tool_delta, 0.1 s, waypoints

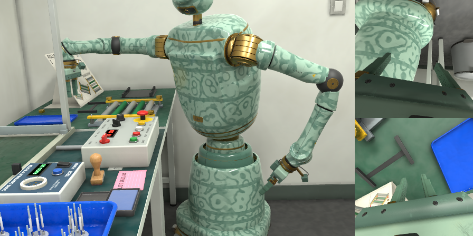R -498 315 1723, 0 100 0, -36 0 -93, 36. L 337 680 1440, -55 78 31, -48 1 -88, 110. Base. Camera 1165, -1 25 97, 100 4 0

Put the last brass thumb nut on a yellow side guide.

R501500499500500501500 L501501500 B525480560
